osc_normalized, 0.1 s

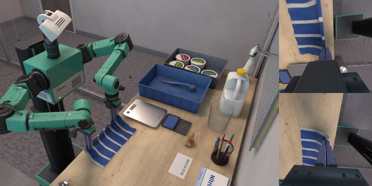R 399 -189 958, 1 0 -100, -100 0 -1, 2. L 394 27 958, 1 0 -100, -100 0 -1, 2. Camera 936 -700 1807, -38 71 -60, 87 49 3

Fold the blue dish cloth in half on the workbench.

[-0.034, -0.015, 0.103, 0.000, 0.000, 0.000, 1.00, -0.019, -0.012, 0.102, -0.002, 0.010, -0.002, 1.00]
